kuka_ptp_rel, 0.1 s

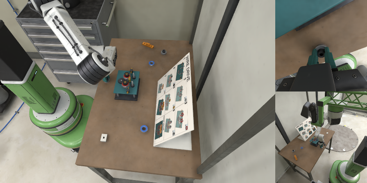R joints 53 75 -147 128 -143 62 -64, 476 2 25, -1 0 -100, -31 -95 0, 21. Torso joints 607. Base. Camera 781 -702 935, -9 55 -83, 100 7 -6

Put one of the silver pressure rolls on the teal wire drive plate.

PTP_REL {A1 0.69, A2 0.50, A3 0.71, A4 1.22, A5 0.57, A6 0.85, A7 -0.50}
GRIP(0.6)
